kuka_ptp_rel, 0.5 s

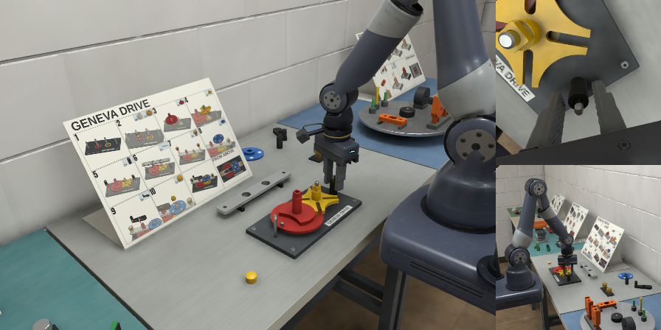R joints -9 27 121 0 32 -63, 346 45 900, 0 0 -100, 95 -31 0, 32. Torso joints 532. Base. Camera -114 807 1406, 63 -63 -46, -72 -69 -4

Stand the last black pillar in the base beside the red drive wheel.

PTP_REL {A1 1.15, A2 -4.62, A3 -2.69, A4 -0.02, A5 7.39, A6 -1.39}
GRIP(39.7)
